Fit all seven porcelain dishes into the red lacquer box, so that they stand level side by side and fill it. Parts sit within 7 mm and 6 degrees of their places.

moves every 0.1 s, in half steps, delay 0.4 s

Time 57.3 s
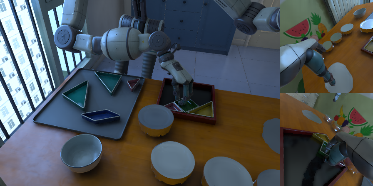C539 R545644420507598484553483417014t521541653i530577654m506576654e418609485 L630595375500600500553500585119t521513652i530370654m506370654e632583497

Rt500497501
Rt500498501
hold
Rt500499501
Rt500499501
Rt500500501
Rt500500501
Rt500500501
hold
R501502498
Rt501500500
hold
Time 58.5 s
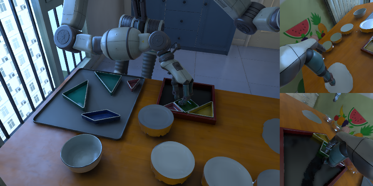C539 R545644420506599484553483417017t521538653i530576654m506577654e418609485 L630595375500600500553500585119t521513652i530370654m506370654e632583497

R500502500t501501500
hold
Rt501501500
R500498500t501501500
R500486500t501501500
R498470499500498500500
R492454503502492501500t499500499
R482446511502486501500
R466446524503480500500e446468477
R449456535504476501500
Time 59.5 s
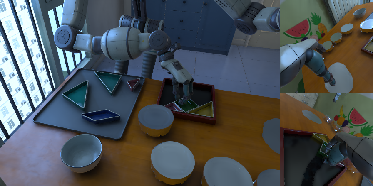C539 R545643420506599484553483417016t522539654i530576654m506577654e418609484 L630595375500600500553500585119t521513652i530370654m506370654e632583497

R431474543506474502500
R423490550506474502500e400464509
R415498553506472502500
R411502555506470502500
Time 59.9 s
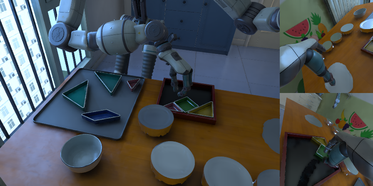C539 R542632422507599485561484422016t521540653i530576654m506577654e412604480 L630595375500600500553500585119t521513652i530370654m506370654e632583497

R411508555506472502500
R413512552506472502500e397448528
R420516547506474502500
R427518535506476502500
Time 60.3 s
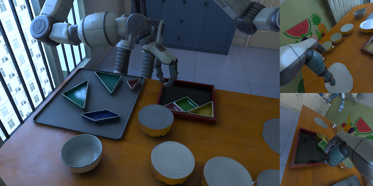C539 R526629433508599489575487435016t521539653i530576654m506577654e391597482 L630595375500600500553500585119t521513652i530370654m506370654e632583497

R440528527507480501500
R452534519504486501500e453466518
R468538512503492500500
R483532504
